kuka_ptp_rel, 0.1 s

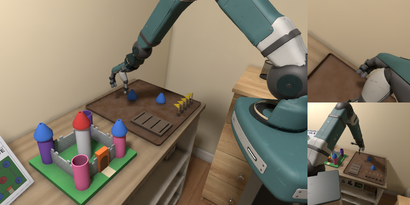R joints 42 46 100 -3 1, 529 -397 116, 1 0 -100, 74 -67 1, 68, tips 15 5 124, 21 88 126, 5 88 125. Torso joints 741. Base. Camera 402 454 557, -4 -86 -51, -100 -1 9

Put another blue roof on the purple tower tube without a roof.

PTP_REL {A1 1.78, A2 1.76, A3 -2.01, A4 0.34, A5 -0.47}
GRIP(68.4)
